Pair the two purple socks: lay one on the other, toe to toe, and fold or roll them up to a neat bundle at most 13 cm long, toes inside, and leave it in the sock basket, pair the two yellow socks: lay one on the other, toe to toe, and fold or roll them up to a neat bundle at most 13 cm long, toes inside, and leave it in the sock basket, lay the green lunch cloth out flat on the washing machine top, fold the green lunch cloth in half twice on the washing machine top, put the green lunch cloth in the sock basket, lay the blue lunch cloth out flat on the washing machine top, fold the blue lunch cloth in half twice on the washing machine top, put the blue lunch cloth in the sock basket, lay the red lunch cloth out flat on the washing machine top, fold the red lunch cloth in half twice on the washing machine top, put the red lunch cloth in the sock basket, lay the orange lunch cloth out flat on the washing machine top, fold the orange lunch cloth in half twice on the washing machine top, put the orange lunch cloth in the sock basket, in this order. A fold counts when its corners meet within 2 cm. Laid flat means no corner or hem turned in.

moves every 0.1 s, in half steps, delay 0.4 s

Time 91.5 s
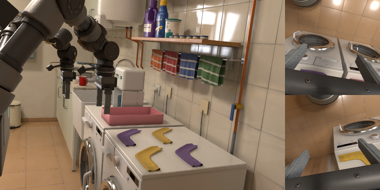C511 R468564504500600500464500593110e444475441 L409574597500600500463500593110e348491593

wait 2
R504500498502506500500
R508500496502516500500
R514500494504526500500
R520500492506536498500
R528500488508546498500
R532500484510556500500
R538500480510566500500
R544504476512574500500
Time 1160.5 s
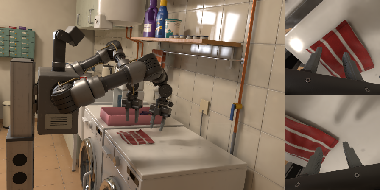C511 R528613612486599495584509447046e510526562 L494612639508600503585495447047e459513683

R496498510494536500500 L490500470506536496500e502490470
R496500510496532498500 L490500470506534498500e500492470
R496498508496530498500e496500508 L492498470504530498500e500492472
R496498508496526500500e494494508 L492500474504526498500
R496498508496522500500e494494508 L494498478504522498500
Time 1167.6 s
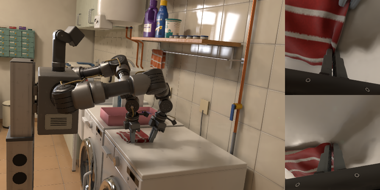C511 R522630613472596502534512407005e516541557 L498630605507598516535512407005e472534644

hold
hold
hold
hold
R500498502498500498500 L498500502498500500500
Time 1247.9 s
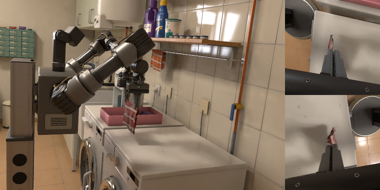C511 R499584602500600500406500465003e498500540 L484584642500600500594500535003e445500690

R498500498 L496500500
R484502494500500502500 L484502494
R468506488 L468506488498500502500e494496506
R450510482498500504500 L452510482498500504500e494498508
R442514478498500506500 L442514478498500506500e496502510
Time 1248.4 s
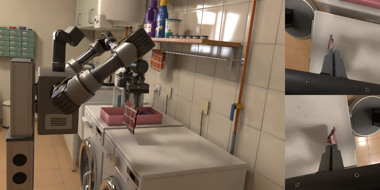C511 R499584602500600500406500465003e498500540 L484584642500600500594500535003e445500690

R440518478498500506500 L440518478498500508500
R444520478498500506500 L444520480498500508500
R448522480496500508500 L448522480496500508500
R450526482496500508500 L450526482496500506500
R460528486498500508500 L458528486498500506500
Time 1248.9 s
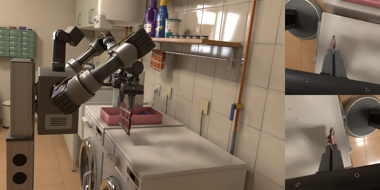C511 R489586598497600499406497466003e498501537 L474586638497600499594503535003e444501692

R470530490498500506500 L470530490498500508500
R484536492498500506500e514518510 L484536492498500508500
R492542496498500506500 L492542496498500506500
R498542500498500506500 L496542500498500504500
R500538502498500504500 L500538502498500504500e518524502
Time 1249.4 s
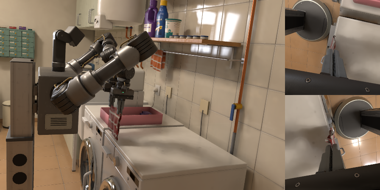C511 R477592594492600497406491466003e502505538 L462593634492600497593509534003e447505693

R508530502498500504500 L508532504498500504500e514520502
R516524504 L518524506
R532518510 L530518510
R544514516 L542514516
R550514520500500502500 L550514520500500502500
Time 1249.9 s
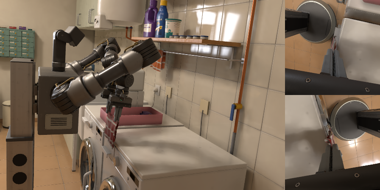C511 R475601594488599495407487466003e505510541 L460602634487599496593513535003e452510694

R552516520 L552516520
R552518520500500502500 L552518520498500502500
R552520518e506514516 L552520520
R554522520498500502500e504512522 L554522520500500502500
R556524522498500502500 L556524522500500502500
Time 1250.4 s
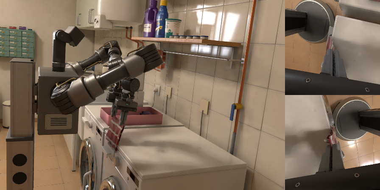C511 R485607597485599495407485466003e509516543 L470607637485599495593516534003e456516694

R556524520 L556524520498500502500
R554524518500500502500 L552524520498500502500
R548524518 L548524518500500502500e516514480
R544522518498500502500 L544524518500500502500
R542522516498500502500 L544522516500500504500
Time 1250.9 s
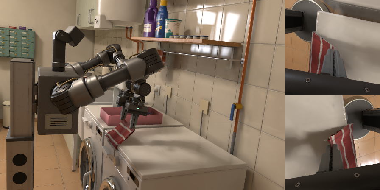C511 R499612602483598494408482466003e511521548 L484612642483598494592518534003e460522693

R540522516500500504500 L540522514
R536522514 L538522514498500502500
R534522512500500502500 L532524512498500502500
R528522510 L526522510
R524524510498500502500 L522524508500500502500
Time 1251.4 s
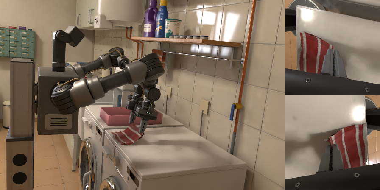C511 R510618606480598493408479466003e512526555 L496618647480598493592521534003e464526688

R520524506 L522524508
R518524506 L520522508500500502500
R514518506 L514518506
R510512504500500500500 L508512502
R506504502 L504506502
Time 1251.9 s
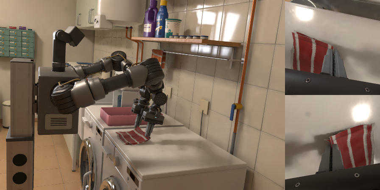C511 R518624609478597492409476466003e512532561 L503625649478597492591524533003e468532684

hold
hold
hold
R502500500500500500507 L502500502500500500510
R504500502500500500515 L506500502500500500515
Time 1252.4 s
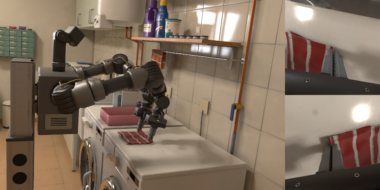C511 R521627610478597492409476466003e513534562 L506628650477597492591524533003e469534683

R506502504 L508500502
R510502504500500500509 L510500502500500500511
R512500504 L510500504
R512498504500500500509 L510500504500500500509
R510496504 L510496504
R508494502 L510494504
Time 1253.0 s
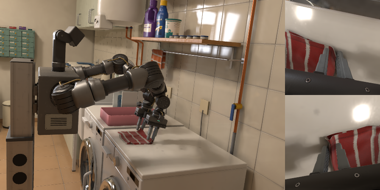C511 R522628611478597492409476466024e512534563 L507628651477597492591524534025e470535682

R508488502500500498500 L508488504500500498500
R506484502502500496504 L506484502502500496504
R504478502502500494500 L504478502502500494500
R502474502504500492500 L502474500504500492500
R498472500504500490500e494468480 L498472500504500490500
